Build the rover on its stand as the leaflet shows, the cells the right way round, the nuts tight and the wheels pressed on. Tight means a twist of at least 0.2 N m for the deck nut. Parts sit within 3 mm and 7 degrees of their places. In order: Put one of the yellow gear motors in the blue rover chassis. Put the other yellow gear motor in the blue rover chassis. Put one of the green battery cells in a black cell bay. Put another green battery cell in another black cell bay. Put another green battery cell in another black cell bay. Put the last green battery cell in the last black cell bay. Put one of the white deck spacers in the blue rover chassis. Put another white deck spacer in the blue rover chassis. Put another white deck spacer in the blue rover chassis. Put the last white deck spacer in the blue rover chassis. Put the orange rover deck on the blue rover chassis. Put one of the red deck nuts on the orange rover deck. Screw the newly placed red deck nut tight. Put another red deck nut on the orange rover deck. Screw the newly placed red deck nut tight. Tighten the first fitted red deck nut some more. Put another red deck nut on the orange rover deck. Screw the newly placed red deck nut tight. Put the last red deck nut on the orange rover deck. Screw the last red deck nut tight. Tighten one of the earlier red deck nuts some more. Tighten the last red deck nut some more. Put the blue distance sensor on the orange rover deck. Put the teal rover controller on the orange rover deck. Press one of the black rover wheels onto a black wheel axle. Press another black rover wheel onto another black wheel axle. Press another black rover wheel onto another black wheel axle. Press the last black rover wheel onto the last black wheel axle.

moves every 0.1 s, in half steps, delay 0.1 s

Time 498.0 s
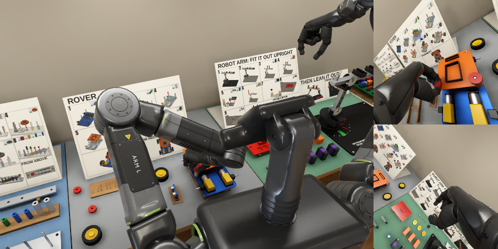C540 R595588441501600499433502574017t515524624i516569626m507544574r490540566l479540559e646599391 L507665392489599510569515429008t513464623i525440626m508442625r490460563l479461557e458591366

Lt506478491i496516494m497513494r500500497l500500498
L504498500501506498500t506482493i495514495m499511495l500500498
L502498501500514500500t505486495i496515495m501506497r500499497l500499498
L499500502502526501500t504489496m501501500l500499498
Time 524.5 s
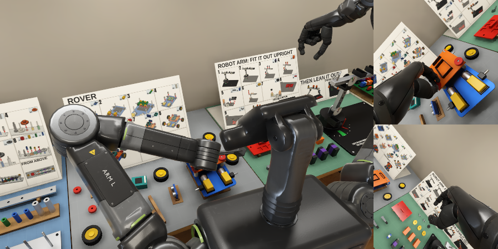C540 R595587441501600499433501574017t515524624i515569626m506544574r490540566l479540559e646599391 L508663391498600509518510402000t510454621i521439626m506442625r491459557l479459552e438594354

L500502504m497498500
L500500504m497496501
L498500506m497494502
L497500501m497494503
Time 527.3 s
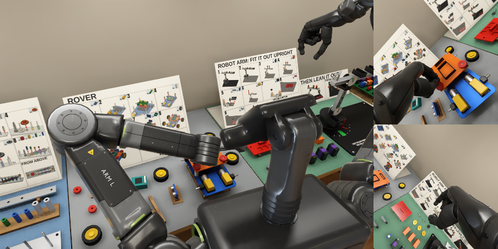C540 R595588441501600499433502574017t515524624i515569626m506544574r490540566l479540559e646598391 L508660392498600509518509402000t516442617i522437626m504441626r491459557l479459552e438593353

hold
Lt499508504i499493499m500492499
Lt497525507m501493499
Li499493499m500492499
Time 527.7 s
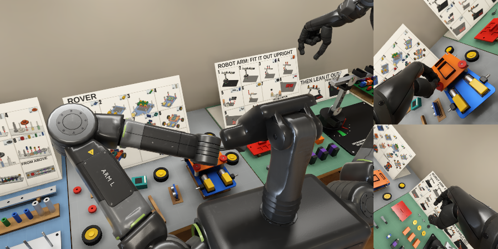C540 R595588441501600499433502574017t515524624i515569626m506544574r490540566l479540559e646598391 L508660392498600509518509402000t516443617i521436626m504439625r491459557l479459552e438593353

Lt497523504i500495500m500492500
Lt496523501
hold
hold
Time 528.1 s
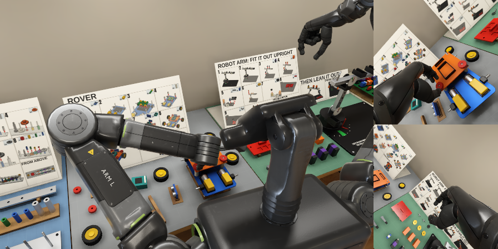C540 R595588441501600499433502574017t515524624i515569626m506544574r490540566l479540559e646598391 L508660392498600509518509402028t512472624i521428625m504429625r491459557l479459552e438593353

hold
hold
hold
hold
L498498499502496501500
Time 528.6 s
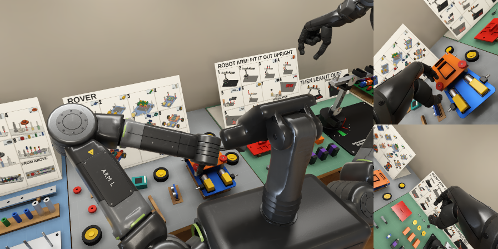C540 R595588441501600499433502574017t515524624i515569626m506544574r490540566l479540559e646598391 L508660392498600509518509402041t510483623i521427625m504427625r491459557l479459552e438593353

L500498500502490501500
L500500500502482501500
L498500499500474500500
L496500500500468500500
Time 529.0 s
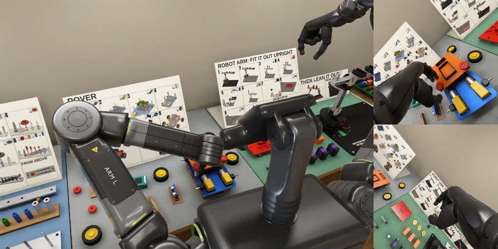C540 R595588441501600499433502574017t515524624i515569626m506544574r490540566l479540559e646598391 L508660393497600509526510404041t510483623i521427625m504427625r491459557l479459552e440592355

L495498502503466499500
L497498503503464499500e540486520
L497498501502464501500
L497498501502466501500
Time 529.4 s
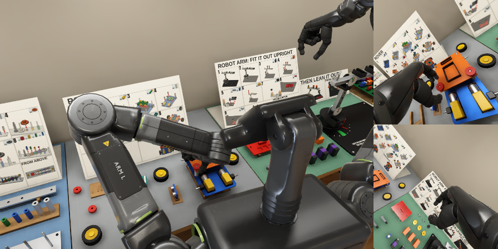C540 R595588441501600499433502574017t515524624i515569626m506544574r490540566l479540559e646599391 L507660393495599509548510413041t510483623i521427625m504427625r491459557l479459552e446590359

L495498502502470501500
L495498502500476500500
L496498499500484500500
hold
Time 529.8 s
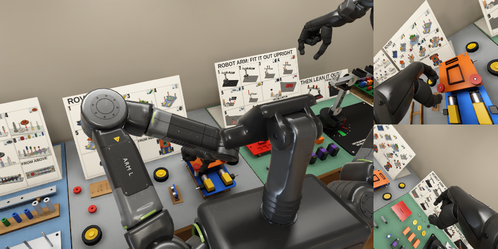C540 R595588441501600499433502574017t515524624i515569626m506544574r490540566l479540559e646598391 L507660394493599509563511423041t510483623i521427625m504427625r491459557l479459552e452589362

hold
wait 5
L498500499
L498504499
L498508499
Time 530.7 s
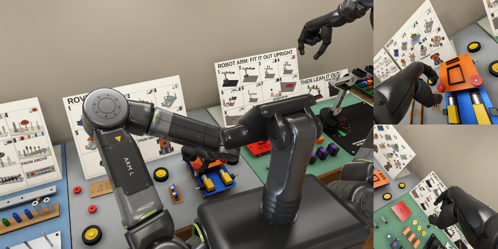C540 R595588441501600499433502574017t515524624i515569626m506544574r490540566l479540559e646598391 L507660394493599509565511424041t510483623i521427625m504427625r491459557l479459552e453588362

L498512499
L497514501
L497512501
L500508500
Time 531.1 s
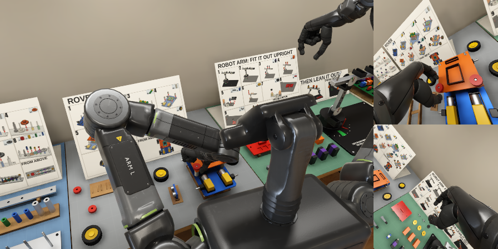C540 R595588441501600499433502574017t515524624i515569626m506544574r490540566l479540559e646598391 L507663394493599509565511424041t510483623i521427625m504427625r491459557l479459552e453590363

L500504500
L499502497
hold
hold
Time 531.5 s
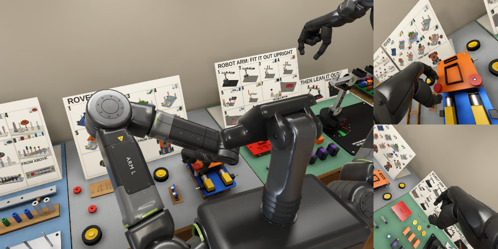C540 R595588441501600499433502574017t515524624i515569626m506544574r490540566l479540559e646598391 L507664395493599509565511424041t510483623i521427625m504427625r491459557l479459552e454591364

L499498497
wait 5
L500500496
hold
hold
L501500498
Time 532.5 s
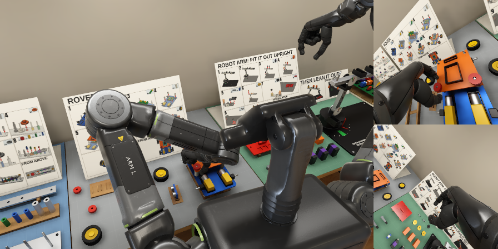C540 R595588441501600499433502574017t515524624i515569626m506544574r490540566l479540559e646598391 L507664394493599509565511424041t510483623i521427625m504427625r491459557l479459552e454591364

hold
hold
hold
Lt505492501i500507500m500508500
Lt504485502i501507501m500507502
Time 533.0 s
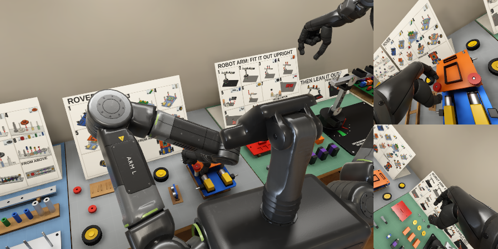C540 R595588441501600499433502574017t515524624i515569626m506544574r490540566l479540559e646598391 L507665394493599509565511424041t510483623i521427625m504427625r491459557l479459552e454591364

Lt504485502i501507501m500507502
Lt502485500i500507500m500508501
Lt502486499i500507500m500510499
L496500499t502488497i499508499
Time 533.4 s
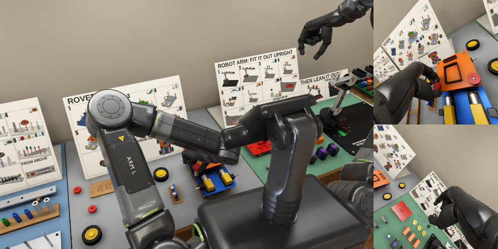C540 R595588441501600499433502574017t515524624i516570626m507544574r490540566l479540559e646598391 L507664394493599509564511424019t514470626i522436626m504436627r491459558l479459552e454591364

Lt501488497i500506499
Lt500490497m501505498
Lt499489497
Lt498487496i499504499m502506497
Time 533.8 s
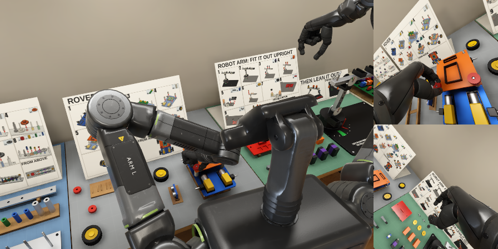C540 R595588441501600499433501574017t515524624i516570626m507544574r490540566l479540559e646598391 L507664394493599509564511424011t516468626i522442626m503441627r491459558l479459552e454591364

Li499503499
Lt498486496i498503499m501507497
Lt498487496i498503499m501506498
Lt499488497m500506499
Lm501505499
hold
Lm501504498
hold
hold
Li500503499
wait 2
Li499503500
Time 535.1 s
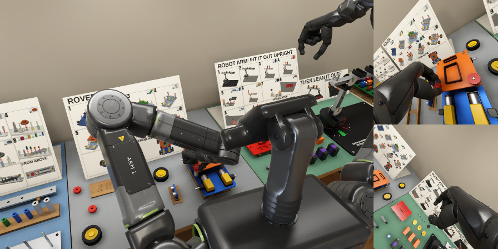C540 R595588441501600499433502574017t515524624i516570626m507544574r490540566l479540559e646598391 L507664394493599509564511424011t515468626i522443625m503442626r491459558l479459552e454591364

hold
hold
Li498502499
hold
hold
Li499503499
hold
hold
Li500503499
hold
hold
Li499503499
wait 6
Li498502500
hold
hold
Li499503499
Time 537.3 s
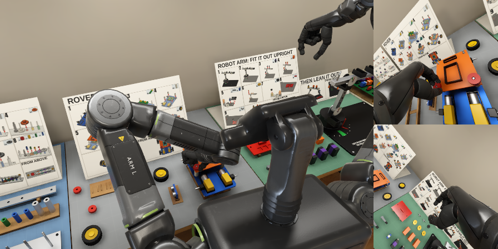C540 R595588441501600499433502574017t515524624i516570626m507544574r490540566l479540559e646598391 L507664394493599509564511424011t515468626i521442626m503442626r491459558l479459552e454591364

hold
hold
hold
Li500503499
hold
hold
hold
hold
Li498503499
hold
hold
hold
hold
Li500503499
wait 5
Li498502500m502504499
hold
hold
Li499503499m501505498
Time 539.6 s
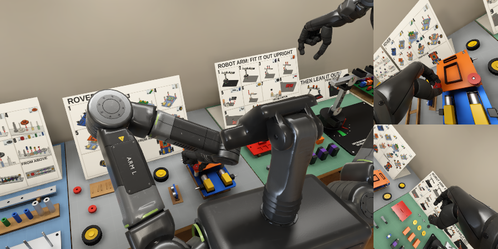C540 R595588441501600499433502574017t515524624i516570626m507544574r490540566l479540559e646598391 L507664394493599509564511424012t515469626i521443626m504442627r491459558l479459552e454591364

Lm500505498
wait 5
Lm502504498
hold
hold
hold
hold
Lm500505499
hold
hold
hold
Lm502504498
hold
hold
hold
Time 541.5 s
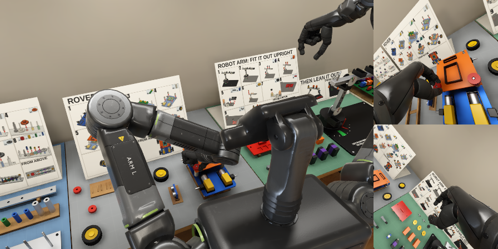C540 R595588441501600499433502574017t515524624i516570626m507544574r490540566l479540559e646598391 L507664394493599509564511424011t515468626i521443626m504442626r491459558l479459552e454591364

hold
hold
Lm500505498
hold
hold
hold
Lm502504499
hold
hold
hold
hold
hold
hold
hold
Li499503499
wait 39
L499502497
L500502496
L500502494
L501502492m501505498
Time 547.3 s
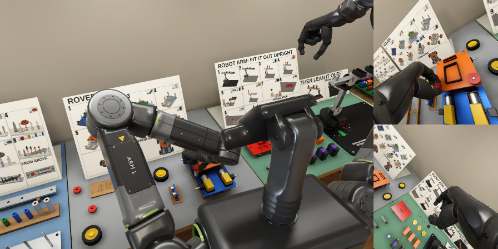C540 R595588441501600499433502574017t515524624i516570626m507544574r490540566l479540559e646598391 L507664394493599509565511424011t516468626i521443626m504441627r491459558l479459552e454591364

L504500491t499489497
L504500491t499491497
L501500492500504500500t499492498i499506498
L500502494500510500500m501507497
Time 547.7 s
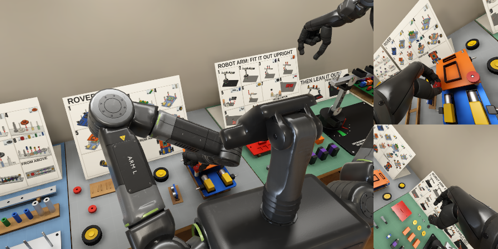C540 R595588441501600499433502574017t515524624i516570626m507544574r490540566l479540559e646598391 L508665393493599509565512425010t515465625i522440627m504440627r491459558l479459552e455591365

L500502496500518500500i499508497m501509496
L500502496498524499500t499495499m501508497e479500488
L498504495498526499500i498507498
L498504495500526500500
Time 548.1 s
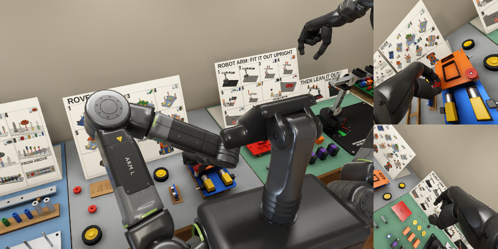C540 R595588441501600499433502574017t515524624i516570626m507544574r490540566l479540559e646599391 L508664393493599510557512418010t515465625i522441626m503440627r491459558l479459552e452591363

L498502493501522498500t499494498
L500502494501516498500
Lt499493498i499507498m501508497
L500502494500504500500
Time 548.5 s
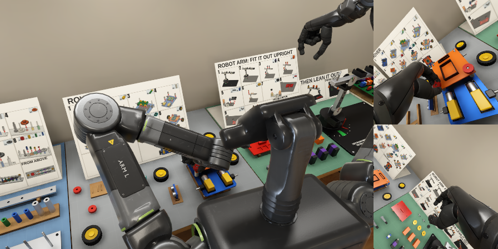C540 R595588441501600499433502574017t515524624i516570626m507544574r490540566l479540559e646599391 L508665393495599510545511411010t515465625i521440627m504440627r491459558l479459552e448591361

hold
Lt500494498m501508496
hold
hold
Lt500494499m501509496
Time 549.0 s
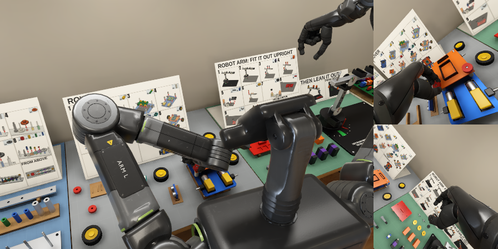C540 R595588441501600499433502574017t515524624i516570626m507544574r490540566l479540559e646599391 L508665393496599511543512410010t515465625i522441627m504439627r491459558l479459552e448591361

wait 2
Lt500495499
Lm501509497
L498502495498504499500
L500502496500508500500
L498502495500516500500
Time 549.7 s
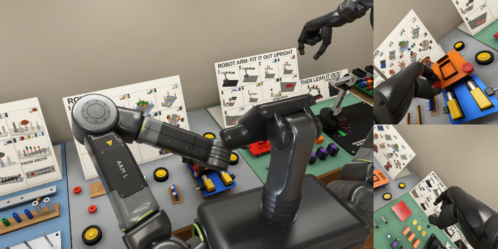C540 R595588441501600499433502574017t515524624i516570626m507544574r490540566l479540559e646599391 L508665393496599510542511410010t515465625i522441627m503440627r491459558l479459552e447591360

L498502493500522500500t499494498m501508497
L498502493498528499500
L498500495500530500500
L496500494500526500500m502507497
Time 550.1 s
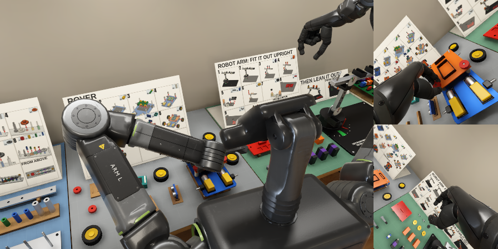C540 R595588441501600499433502574017t515524624i516570626m507544574r490540566l479540559e646599391 L508665393497599511528511405010t516465625i521441627m503440627r491459558l479459552e443593358

L496502494500522500500
L498502495500514500500
hold
hold
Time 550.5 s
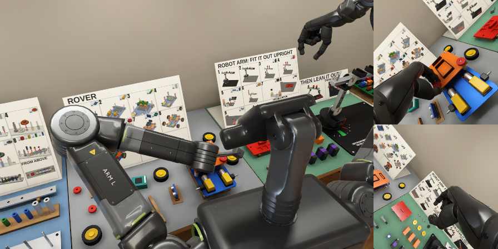C540 R595588441501600499433502574017t515524624i516570626m507544574r490540566l479540559e646599391 L508665393498599511515512402010t516466625i522440627m504441627r491459558l479459552e437595355

hold
Lm500507497
hold
hold
hold
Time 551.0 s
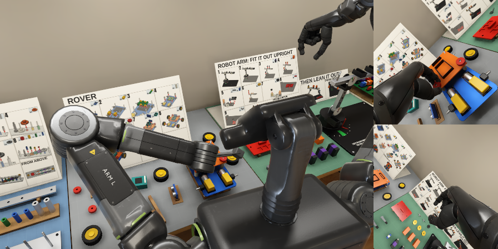C540 R595588441501600499433502574017t515524624i516570626m507544574r490540566l479540559e646599391 L508665393498599512515512402010t515466625i522441627m503441627r491459558l479459552e437595354

hold
hold
hold
hold
hold
hold
hold
hold
hold
hold
hold
hold
hold
hold
hold
hold
Lm501506497
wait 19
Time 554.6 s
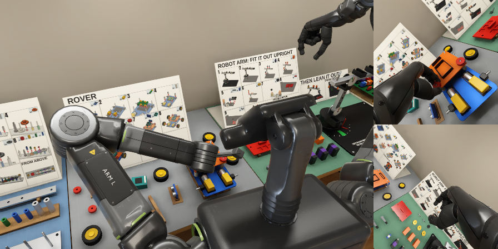C540 R595588441501600499433502574017t515524624i516570626m507544574r490540566l479540559e646599391 L508665393498599511515512402010t515466625i522441627m503441626r491459558l479459552e437595354

hold
hold
hold
hold
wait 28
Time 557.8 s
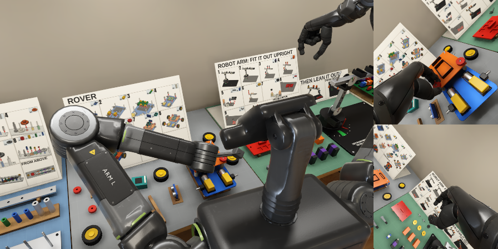C540 R595588441501600499433502574017t515524624i516570626m507544574r490540566l479540559e646599391 L508665393498599511515512402010t515466625i522441627m503441626r491459558l479459552e437595354

hold
hold
hold
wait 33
L497500497500506500500e493498491
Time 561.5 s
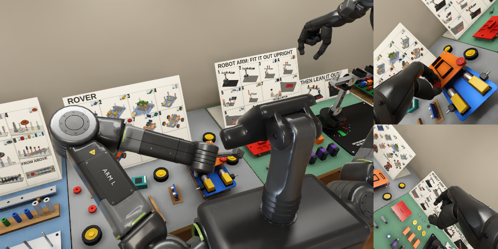C540 R595588441501600499433502574017t515524624i516570626m507544574r490540566l479540559e646599391 L508665393498599511515512402010t515466625i522441627m503441626r491459558l479459552e437595354

L497500497500514500500
L496500494500522500500
L496498494500526500500
L495498496500530500500
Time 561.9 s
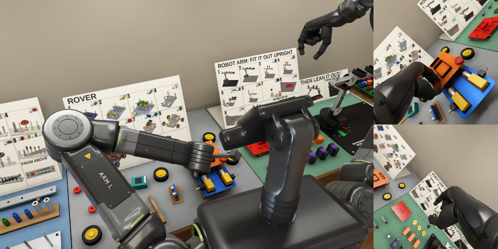C540 R595588441501600499433502574017t515524624i516570626m507544574r490540566l479540559e646599391 L508665393499599511505511401010t516466625i521441627m503441626r491459558l479459552e435596352

L495498496500532500500
L495498496501532498500
L497500497501530498500m502506498e469514469
L497500497501526498500i499508497
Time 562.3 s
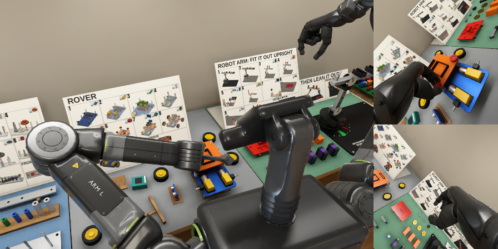C540 R595588441501600499433502574017t515524624i516569626m507544574r490540566l479540559e646599391 L507665393502599511485511402010t516466625i521440627m503441626r491459558l479459552e428599346

L497500497501520498500t498492498i499509497m502507498
Li499508497m501507498
L499500497t498493499
Lt498491498i499508498m500508497
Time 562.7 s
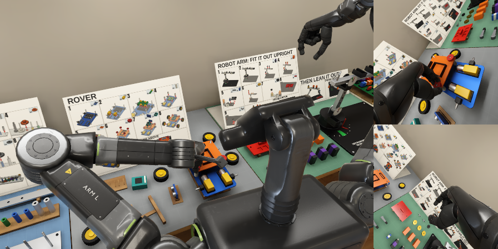C540 R595588441501600499433502574017t515524624i516570626m507544574r490540566l479540559e646599391 L507665393503599511474511404010t516466625i522441626m504441627r491459558l479459552e424601342

Lt498491498m500507497
Lt498491497i499507498m501506497
Lm501505497
Lt498492497m502505497
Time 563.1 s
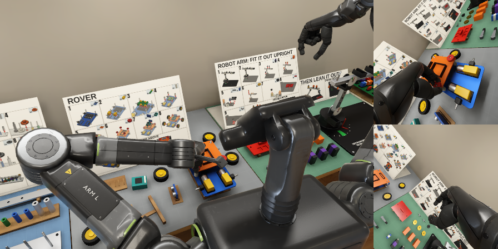C540 R595588441501600499433502574017t515524624i516570626m507544574r490540566l479540559e646599391 L507665393504599511474511404009t516466626i522441627m503442627r491459558l479459552e424601342

Li498506498
Lt498493498
Lt498492498i499507498
Lt498491498i499508497m501508498
L497500497500502500500t498492498m501507498
L497500497500506500500i499507498
